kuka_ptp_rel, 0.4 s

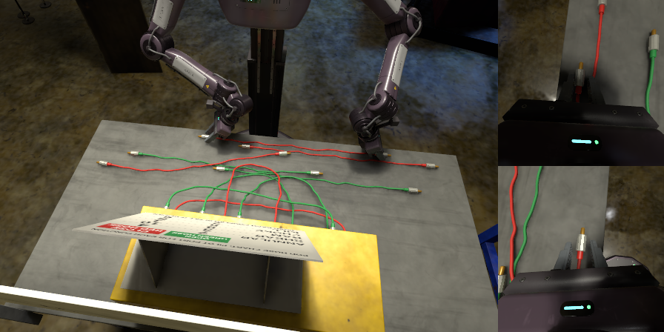R joints 16 30 -76 98 10 -108 -42, 307 -179 16, 12 -63 -77, -98 -19 0, 31. L joints -16 50 -12 97 -54 -76 -9, 304 474 19, -2 57 -82, 100 5 1, 24. Torso joints 869. Base. Camera 1024 102 956, -54 -9 -84, -15 99 -1

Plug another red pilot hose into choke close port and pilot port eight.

R: PTP_REL {A1 0.05, A2 0.20, A3 -0.20, A4 0.17, A5 0.08, A6 0.16, A7 0.35}
R: GRIP(0.4)
L: PTP_REL {A1 -0.27, A2 0.20, A3 0.06, A4 0.43, A5 0.13, A6 -0.08, A7 0.24}
L: GRIP(0.0)
